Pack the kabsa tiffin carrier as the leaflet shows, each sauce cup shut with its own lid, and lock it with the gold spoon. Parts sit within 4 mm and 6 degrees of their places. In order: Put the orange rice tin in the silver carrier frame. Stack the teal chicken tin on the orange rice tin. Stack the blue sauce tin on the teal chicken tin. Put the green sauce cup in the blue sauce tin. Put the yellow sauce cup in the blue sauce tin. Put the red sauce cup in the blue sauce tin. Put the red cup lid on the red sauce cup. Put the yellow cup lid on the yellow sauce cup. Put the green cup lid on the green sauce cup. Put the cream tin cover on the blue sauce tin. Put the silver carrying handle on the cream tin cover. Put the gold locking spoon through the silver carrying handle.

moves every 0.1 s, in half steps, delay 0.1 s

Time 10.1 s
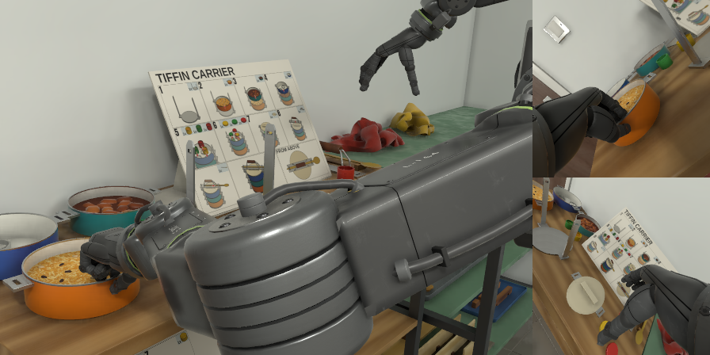C517 R560540533500600500408500538080t513490603i518589604m503589605r489590602l476588586e654478511 L453591426470591530564542436000t513467603i520456605m504456605r492466554l482467549e505540330

Lt506464475i495521488r500500498
Lr500500498l500500498
Lr500500498l500500498
hold
Lm497522485r500500498l500500498
hold
L502496498
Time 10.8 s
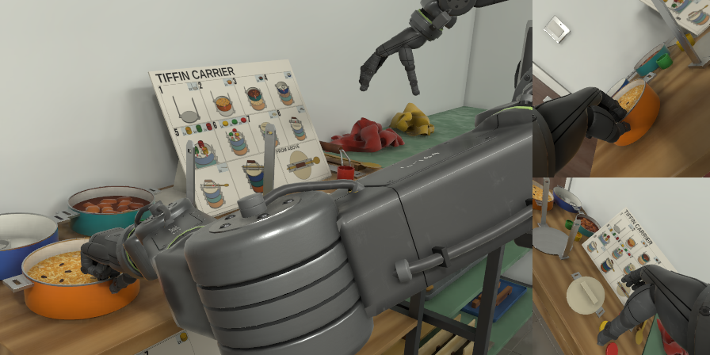C517 R560539533500600500408500538080t513490603i518589604m503589605r489590602l476588586e654478511 L453591426470591530564542436000t513466603i520456605m506457605r492467550l482467545e505540330

L502494498r500499498l500499499
L502490498
L504484499
L504478499
L502474498t505465476m497522484r499499499l500499499e496482497
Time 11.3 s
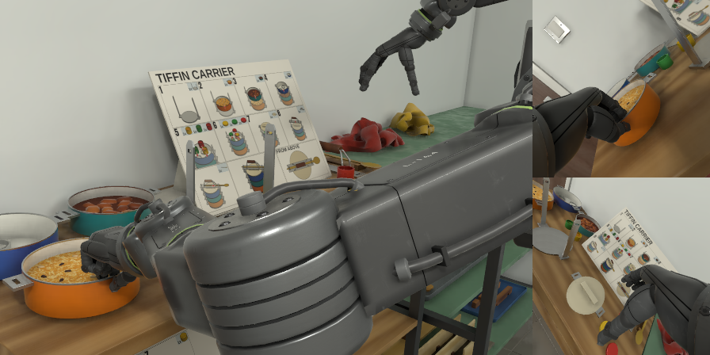C517 R560540533500600500408500538080t513490603i518589604m503589605r489590602l476588586e654478511 L453591426470591530564542436000t513466603i520456605m506457606r492466548l482466544e505539330

L502470498
L503472496
L503474496
L501480496
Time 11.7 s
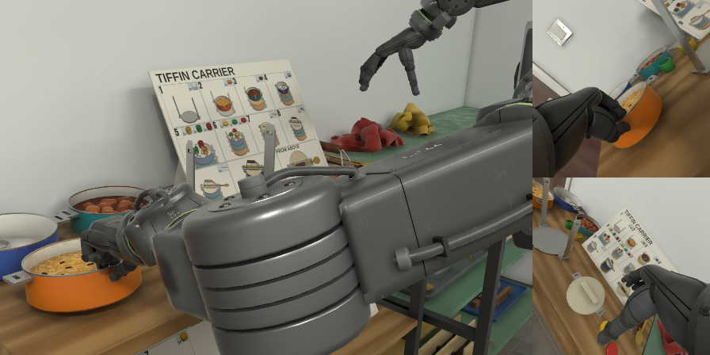C517 R560540533500600500408500538080t513490603i518589604m503589605r489590602l476588586e654478511 L454587426471591529564542436000t513466603i520456605m506457606r491465547l482465543e505536329

L503486496502500502500
hold
L502494498
hold
